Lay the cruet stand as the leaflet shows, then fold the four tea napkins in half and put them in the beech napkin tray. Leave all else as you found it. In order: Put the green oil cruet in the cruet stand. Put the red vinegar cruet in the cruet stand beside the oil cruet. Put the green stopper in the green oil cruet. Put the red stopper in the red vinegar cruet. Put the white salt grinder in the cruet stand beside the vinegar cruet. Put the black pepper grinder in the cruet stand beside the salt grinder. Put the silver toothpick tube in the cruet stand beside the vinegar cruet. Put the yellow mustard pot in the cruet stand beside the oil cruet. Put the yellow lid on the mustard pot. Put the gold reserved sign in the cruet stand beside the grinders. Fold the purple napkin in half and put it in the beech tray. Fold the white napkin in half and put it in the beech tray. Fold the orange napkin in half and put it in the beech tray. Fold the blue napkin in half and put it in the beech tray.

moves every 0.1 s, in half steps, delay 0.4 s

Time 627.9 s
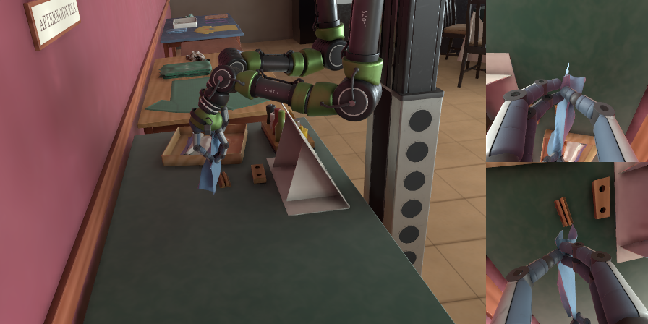C525 R471633595502600500600498493000t500486644i512498644m488497645e569582625 L469633547502600500400502498000t500499643i512484644m488489647e563583512

hold
hold
hold
hold
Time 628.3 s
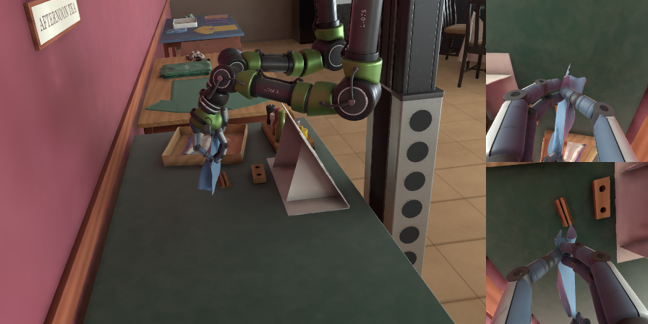C525 R471633596502600500600498493000t500486644i512498644m488497645e569582625 L468633549502600500400502498000t500499643i512484644m488489647e563583512

hold
hold
hold
hold
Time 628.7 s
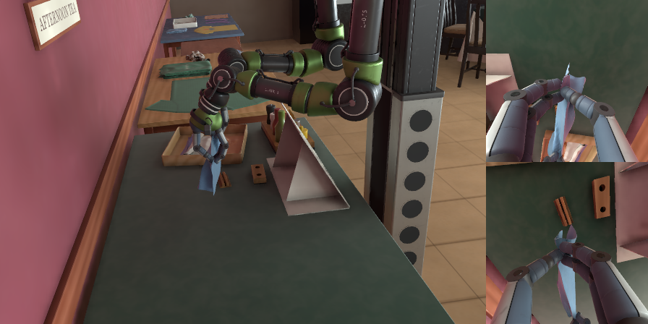C525 R471633595502600500600498493000t500486644i512498644m488497645e568582625 L469633548502600500400502498000t500499643i512484644m488489647e563583512

hold
hold
hold
hold
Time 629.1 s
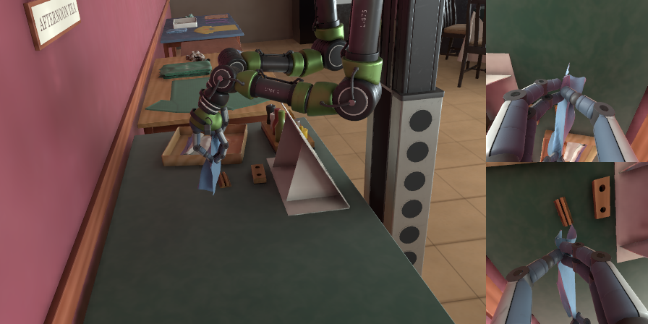C525 R471633596502600500600498493000t500486644i512498644m488497645e569582625 L469633548502600500400502498000t500499643i512484644m488489647e563583512

hold
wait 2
R495498494 L498500493
R489498488499500502500 L493500488499500502500
R479500479501498502500 L485502479499498502500
